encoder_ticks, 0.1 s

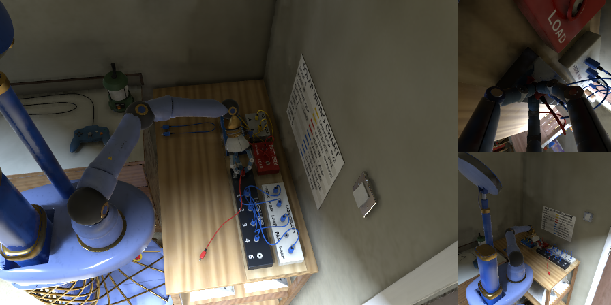R joints -67 82 -70 67 -143 -71 -91, 570 208 845, 15 -57 -81, 22 -78 59, 6, tips 0 -8 143, 11 5 144, -12 6 144. Torso joints 528. Base. Camera 350 -536 2098, 12 55 -83, 99 -15 4
1281,2985,1247,2812,423,1235,1015,6,0,-8,143,11,5,144,-12,6,144,528,0,0,2048

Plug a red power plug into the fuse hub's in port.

1284,2988,1251,2811,427,1237,1015,1,0,1,137,-10,-6,130,9,-5,131,527,0,0,2048
